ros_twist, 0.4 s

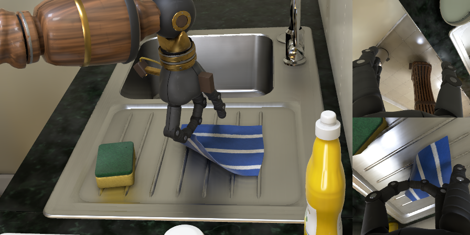R 497 -511 56, 8 3 -100, 92 37 9, 0, tips 0 -12 129, 23 89 140, 0 3 131, -23 78 145. L 699 237 210, 0 0 -100, 0 -100 0, 126, tips 0 76 145, 23 -74 147, 0 -74 147, -23 -74 147. Camera 5 -1208 603, 48 71 -51, 79 -60 -10

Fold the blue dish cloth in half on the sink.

right_twist: {linear: {x: 0.036, y: 0.046, z: 0.020}, angular: {x: 0.03, y: -0.02, z: 0.59}}
right_gripper: {position: 0.000}
right_thumb: {thumb_x: 0.000, thumb_y: 0.000, thumb_z: 0.000}
right_index: {index_x: 0.000, index_y: 0.000, index_z: 0.000}
right_middle: {middle_x: 0.000, middle_y: 0.000, middle_z: 0.000}
right_ring: {ring_x: 0.000, ring_y: 0.000, ring_z: 0.000}
left_twist: {linear: {x: 0.000, y: 0.000, z: 0.000}, angular: {x: 0.00, y: 0.00, z: 0.00}}
left_gripper: {position: 0.126}
left_thumb: {thumb_x: 0.000, thumb_y: 0.000, thumb_z: 0.000}
left_index: {index_x: 0.000, index_y: 0.000, index_z: 0.000}
left_middle: {middle_x: 0.000, middle_y: 0.000, middle_z: 0.000}
left_ring: {ring_x: 0.000, ring_y: 0.000, ring_z: 0.000}
